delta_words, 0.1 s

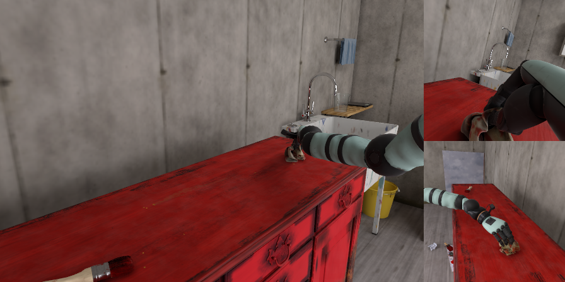R 328 359 1201, -14 75 64, 47 -52 71, 0, tips 11 40 124, 21 50 126, 5 54 128, -10 42 119, -28 48 109. Base. Camera 1360, 0 27 96, 100 1 0

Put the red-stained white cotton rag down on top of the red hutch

R down 20 tipaway 0t511544473i498475486m500482490r500500500l500500500 B500500500
